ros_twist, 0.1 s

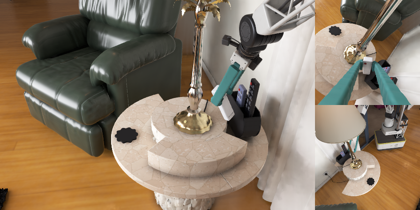R 769 747 273, 38 36 -85, 92 -16 35, 45. Camera -159 357 898, 65 51 -57, 61 -79 -1

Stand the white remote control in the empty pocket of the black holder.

twist: {linear: {x: 0.115, y: 0.043, z: 0.037}, angular: {x: 0.45, y: 0.28, z: -0.53}}
gripper: {position: 0.036}
